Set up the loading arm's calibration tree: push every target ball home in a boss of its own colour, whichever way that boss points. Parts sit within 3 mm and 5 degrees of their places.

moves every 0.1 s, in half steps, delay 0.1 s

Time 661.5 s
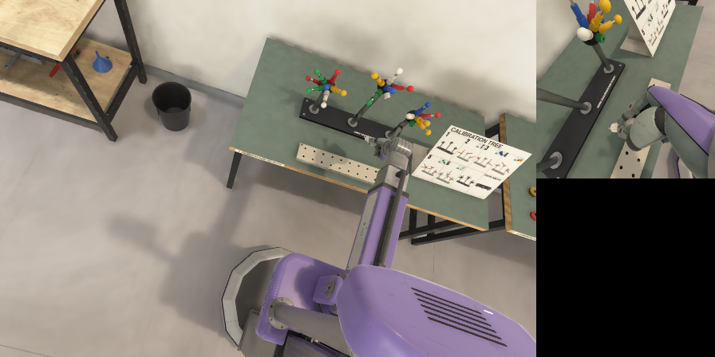C567 R664756392460566564582556493000t516542619i523553621m505557622r492529564l483531556e650708336

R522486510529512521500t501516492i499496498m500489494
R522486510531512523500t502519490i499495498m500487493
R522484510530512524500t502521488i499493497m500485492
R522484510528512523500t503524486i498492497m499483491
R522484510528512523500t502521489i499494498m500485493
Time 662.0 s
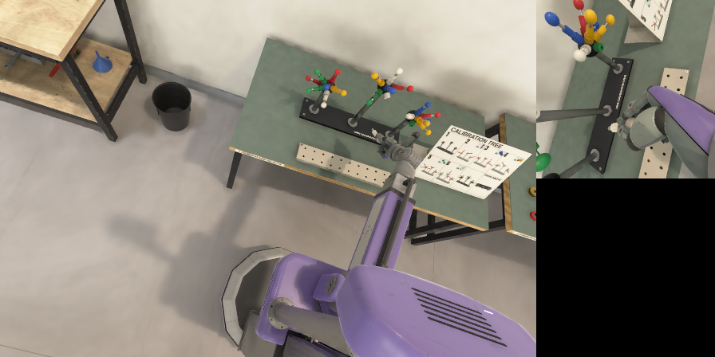C567 R670751396457538582568573502000t516543619i523553620m505557622r492529564l483531556e658712330

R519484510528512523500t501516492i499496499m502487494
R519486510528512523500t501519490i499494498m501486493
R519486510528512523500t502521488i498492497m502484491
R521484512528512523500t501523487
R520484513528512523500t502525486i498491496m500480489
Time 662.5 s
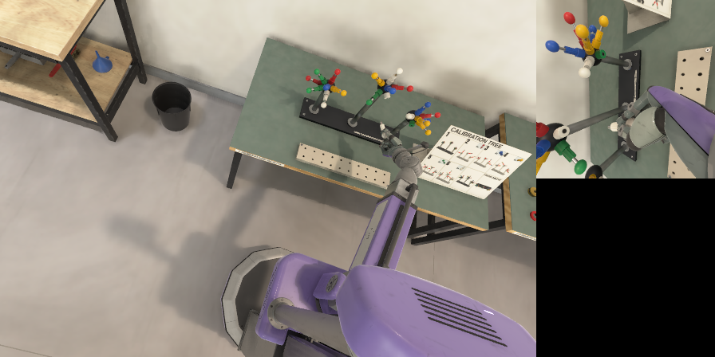C567 R675746400462508592552584514000t517543619i523552620m505558622r492529564l483531556e664718327

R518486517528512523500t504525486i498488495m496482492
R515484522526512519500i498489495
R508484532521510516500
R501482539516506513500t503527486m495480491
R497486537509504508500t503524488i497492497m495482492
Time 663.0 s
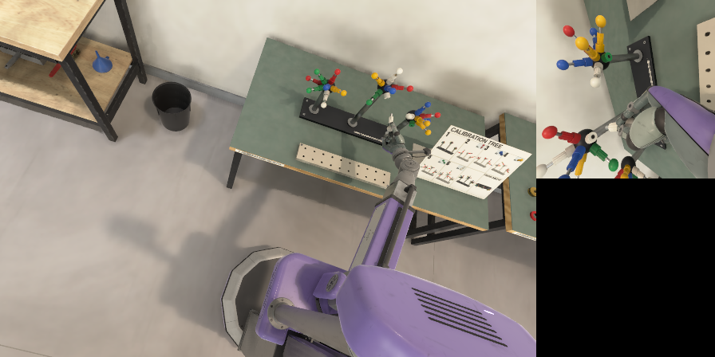C567 R679741406472481594539587529000t517543619i524550620m510558623r492529564l483531556e666725329

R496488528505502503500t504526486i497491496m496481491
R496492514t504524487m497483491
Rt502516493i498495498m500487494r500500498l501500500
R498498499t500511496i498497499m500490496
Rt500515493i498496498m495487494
